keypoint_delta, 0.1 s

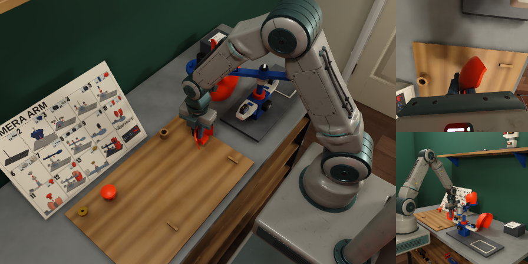R 0 873 693, 0 100 0, 88 0 -48, 11. Base. Camera 946, 0 78 63, 100 0 0

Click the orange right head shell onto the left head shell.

R501482500509500495490500505 B500500500
